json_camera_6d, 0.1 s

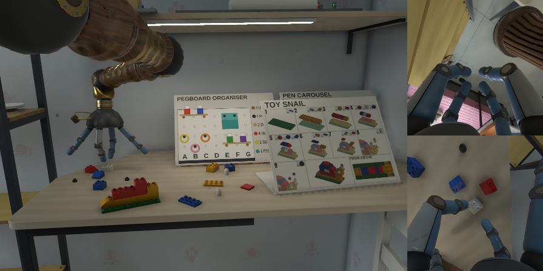R -366 77 1107, 1 100 10, 5 -10 99, 47, tips 0 -33 179, 144 0 160, 0 33 179, -146 0 158. L -798 -77 758, 2 97 23, 99 2 -17, 30, tips 0 25 178, 25 0 178, 0 -25 178, -25 0 178. Camera 374, -2 -97 -23
{"right": {"position": [-0.366, 0.077, 1.107], "rotation": [-0.999, 0.009, 0.053, 0.052, -0.099, 0.994], "gripper": 0.047, "thumb": [0.000, -0.033, 0.179], "index": [0.144, 0.000, 0.160], "middle": [0.000, 0.033, 0.179], "ring": [-0.146, 0.000, 0.158]}, "left": {"position": [-0.798, -0.077, 0.758], "rotation": [0.170, -0.228, 0.959, 0.985, 0.021, -0.170], "gripper": 0.030, "thumb": [0.000, 0.025, 0.178], "index": [0.025, 0.000, 0.178], "middle": [0.000, -0.025, 0.178], "ring": [-0.025, 0.000, 0.178]}}

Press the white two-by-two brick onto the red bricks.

{"right": {"position": [-0.366, 0.084, 1.106], "rotation": [-0.999, 0.010, 0.053, 0.052, -0.101, 0.993], "gripper": 0.046, "thumb": [0.000, -0.033, 0.178], "index": [0.147, 0.000, 0.157], "middle": [0.000, 0.033, 0.179], "ring": [-0.145, 0.000, 0.158]}, "left": {"position": [-0.799, -0.077, 0.759], "rotation": [0.170, -0.227, 0.959, 0.985, 0.020, -0.170], "gripper": 0.030, "thumb": [0.000, 0.025, 0.178], "index": [0.025, 0.000, 0.178], "middle": [0.000, -0.025, 0.178], "ring": [-0.025, 0.000, 0.179]}}
